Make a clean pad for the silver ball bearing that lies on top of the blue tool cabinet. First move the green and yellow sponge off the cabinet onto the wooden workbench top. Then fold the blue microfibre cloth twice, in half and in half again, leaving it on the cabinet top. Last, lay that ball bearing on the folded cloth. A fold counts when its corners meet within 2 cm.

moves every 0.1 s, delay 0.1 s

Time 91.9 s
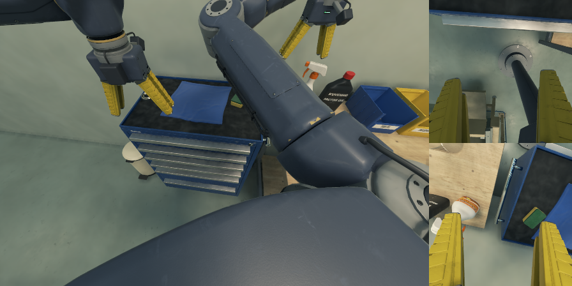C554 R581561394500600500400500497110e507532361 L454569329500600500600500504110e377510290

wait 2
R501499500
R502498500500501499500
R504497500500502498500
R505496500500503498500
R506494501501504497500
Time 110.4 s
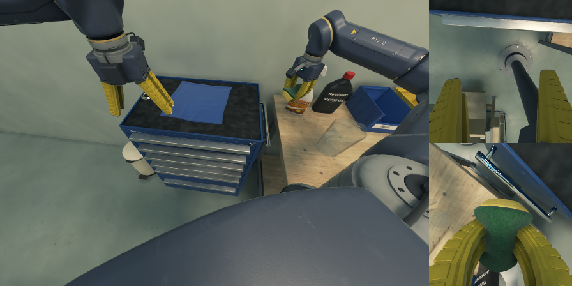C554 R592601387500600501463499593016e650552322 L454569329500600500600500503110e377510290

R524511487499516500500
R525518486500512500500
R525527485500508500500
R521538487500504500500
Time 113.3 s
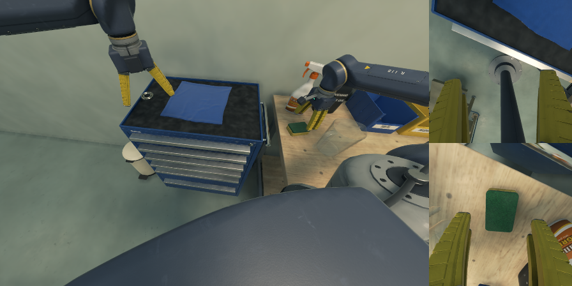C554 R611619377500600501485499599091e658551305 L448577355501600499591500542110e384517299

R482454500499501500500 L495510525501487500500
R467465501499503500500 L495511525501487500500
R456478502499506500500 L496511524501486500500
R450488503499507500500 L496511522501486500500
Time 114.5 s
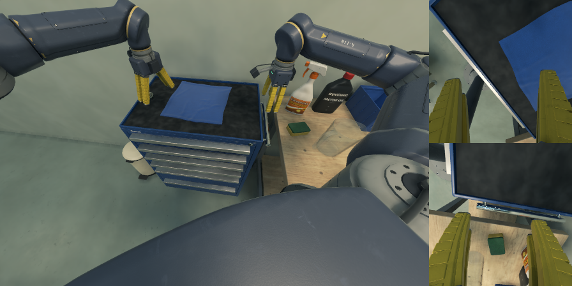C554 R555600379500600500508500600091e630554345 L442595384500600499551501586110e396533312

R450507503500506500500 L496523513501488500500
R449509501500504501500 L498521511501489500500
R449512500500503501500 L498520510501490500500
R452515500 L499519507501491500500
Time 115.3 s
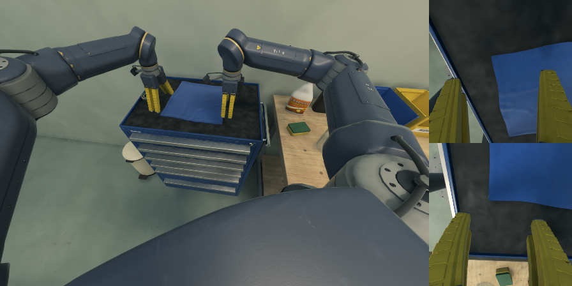C554 R514611379500600500518500598091e596563365 L440612392500600500524500597110e401545316

R481508500 L499507502500497500500
R490504499 L501504501
L500501500500499500500
R500500500 L500499500
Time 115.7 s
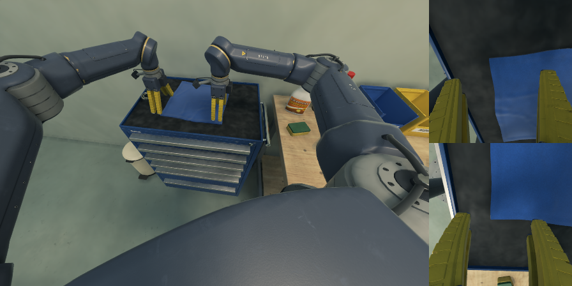C554 R507613379501600500519500598091e591565367 L440614393500600500520500598110e401547316

hold
R500502500500501501460 L500501501500500500460
R500509501500501501460 L498508502500501500460
R500517503500500500460 L496517504500501501460
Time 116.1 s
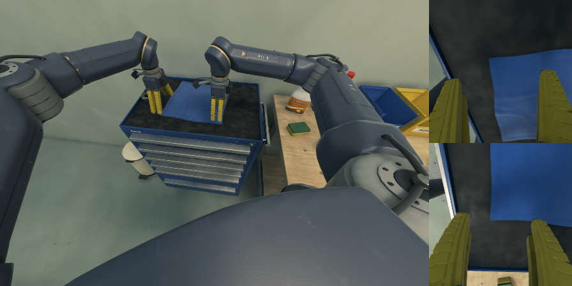C554 R507614379499600500520500598091e592566367 L440615393500600500519500598110e402547316

R500522503 L496522504500500501460
R500523502500501500460 L498523503501500500460
R500521501500501500465 L499520501501500500460
R500517501 L499516501500500500466
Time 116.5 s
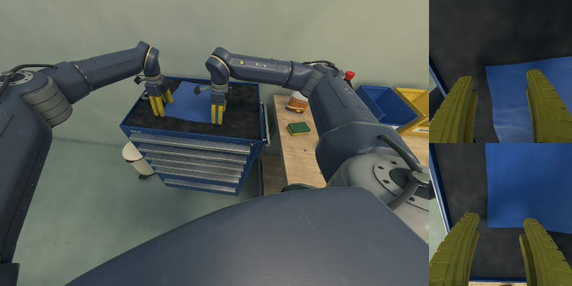C554 R507624380500600500521500598055e592572366 L439624394500600500520500598067e403553317

R500511501 L500511501
R500507500 L500507500
hold
L500503500
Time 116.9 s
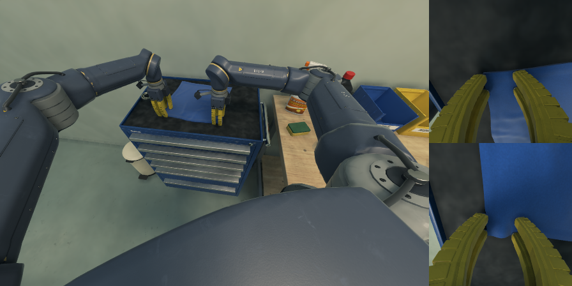C554 R507628381500600500521500598041e592573366 L439628395500600500520500598041e403555317

hold
hold
hold
hold
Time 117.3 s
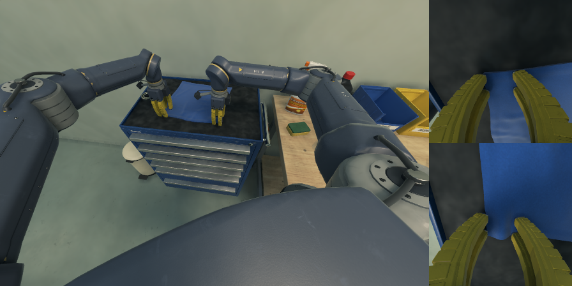C554 R507628381500600500521500598041e592573366 L439628395500600500520500598041e403555317

R501503500500500500490 L499503500500500500490
R501504500500500500490 L499504499500500500490
R500504500499500500490 L499504499500500500490
R500504500499500500490 L500504500500500500490
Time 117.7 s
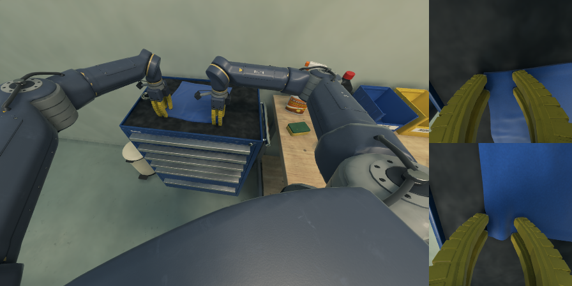C554 R507628381499600501520499598032e592573366 L438628395500600501520500598032e403555317

R500504499499500500490 L500505500500500500490
R500504499499500500490 L500505500500500500490
R500504500499500500490 L499504499499500500490
R500503499499500500490 L499503499499501500490
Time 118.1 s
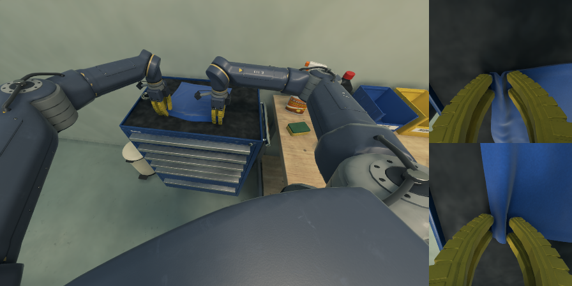C554 R507628381499600500520500598023e592574365 L438628395500600501519499598016e403556317

R500503499499500500490 L500502499500501500492
R500503499499500500490 L500502500500500500493
R500502499500500500491 L500502500500500500495
R501502499500500500492
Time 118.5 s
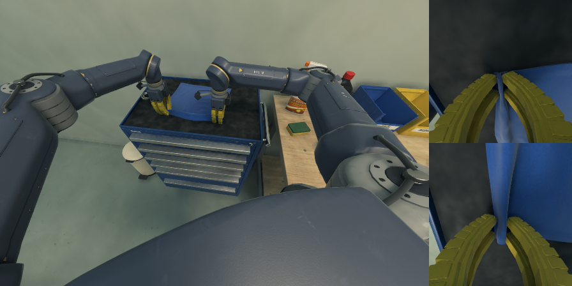C554 R507628381499600501521500598015e592574365 L438629395500600501520499598004e403556317

R501502500499500500492
R500502500499500500492
R500502499499500500493
L500501499499500500490
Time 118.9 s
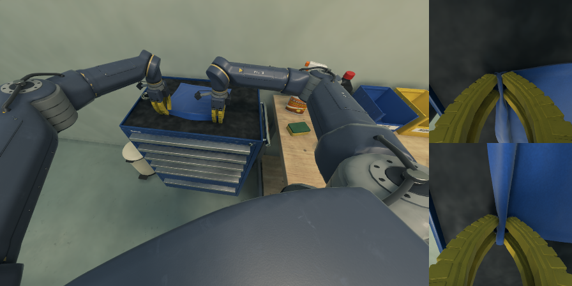C554 R507629381499600500520500598006e592574365 L438628395500600501520499598004e403556317

hold
L500502500
hold
hold
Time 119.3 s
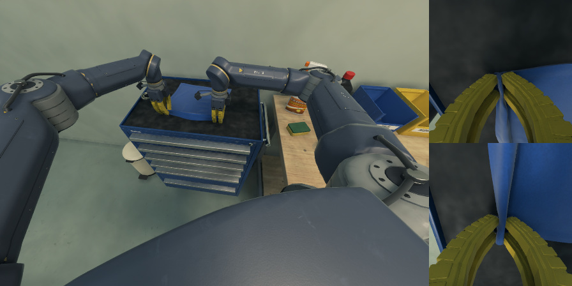C554 R507629381499600500520500598006e592574365 L439629394500600500520500598002e403556317

hold
hold
R498497490 L498497489
R495491478 L495491478
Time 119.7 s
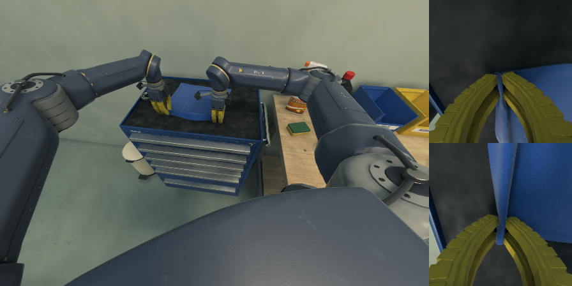C554 R506628379499600500521501598006e592574365 L438628393500600500520500598002e401555316

R492484468e495499502 L492485469
R492480464e492497503 L492481464e463489480
R493477464e491494504 L492478463
R493474467 L492473465
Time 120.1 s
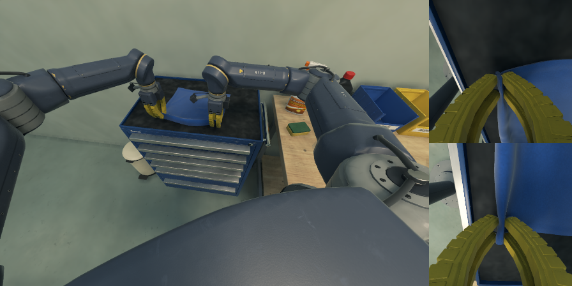C554 R503620364499600500520500598006e590572366 L435620378500600501520499598002e386550308

R495468473 L493467471
R496461479 L495462478
R498459491 L499458490
R501464504 L502462503
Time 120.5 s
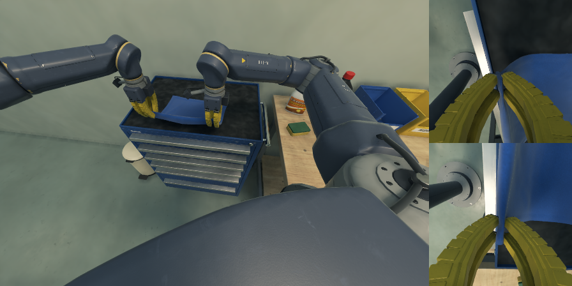C554 R502604356499600500520500598006e586564369 L433605369500600501520499598002e379539302

R504489519 L504489518
R506517529 L505517529
R507529535 L507529536
R507526536 L508525538
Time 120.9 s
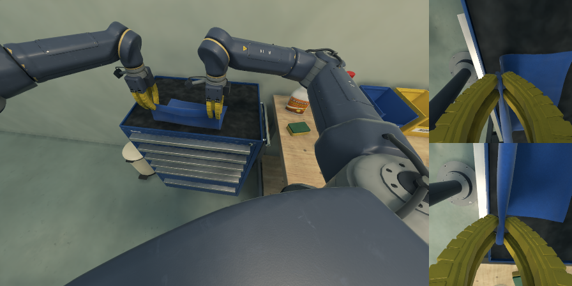C554 R504607366499600499521501598006e589563368 L435607380500600499520501598002e388541308

R507521534501500500500e507510496 L508520535
R507516531e505508497 L507517531
R506512524 L506512524
R504508517 L505508517
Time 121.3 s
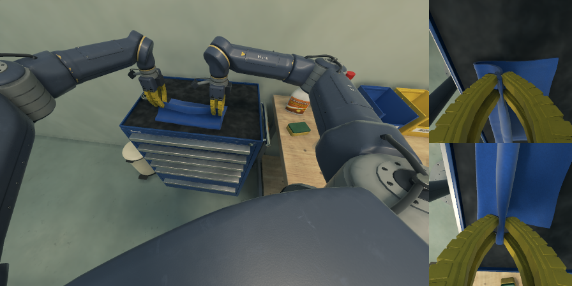C554 R507614379500600499521501598006e591566367 L438614393500600499520501598002e401546316

R502504509 L502505509
hold
R500500500
hold
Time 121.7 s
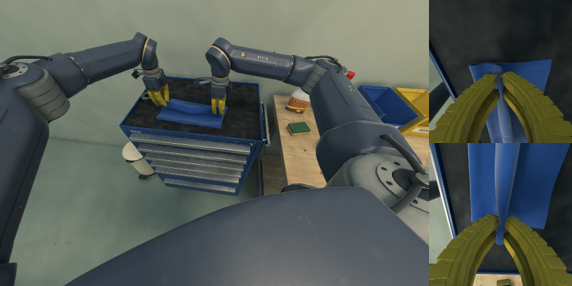C554 R507615382499600500521500598006e592566367 L439616395500600500520500598002e404547317

hold
hold
hold
hold
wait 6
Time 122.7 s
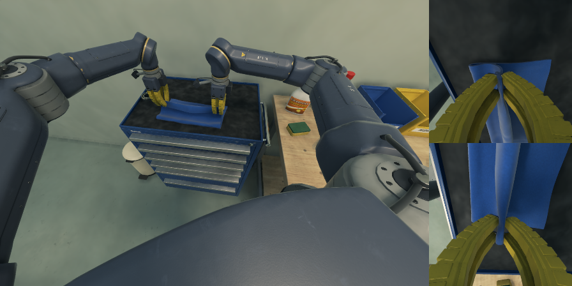C554 R507615382499600500521500598006e592566367 L439616395500600500520500598002e404547317

R502502508 L502501507
R503504516 L504503515
R505507520 L506507520
R505509520 L505509520
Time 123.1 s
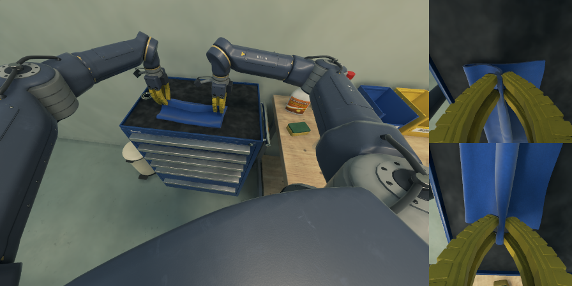C554 R508617387499600500520501598006e592567367 L440617401500600500520500598002e411549320

R504512518 L504512517
R503513514 L503514513
R502512508 L502513508
R501509503 L501510504
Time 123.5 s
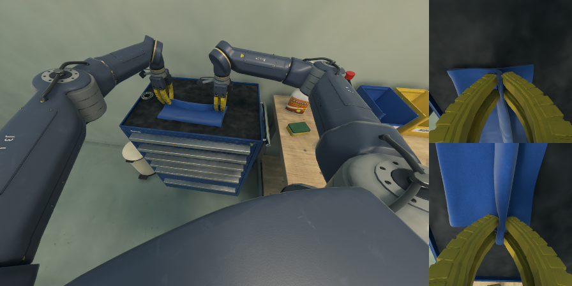C554 R510622393499600499521501598006e591569366 L441622406500600499520501598002e422554323

R500505501 L500506502
hold
L500500500501500501500
hold
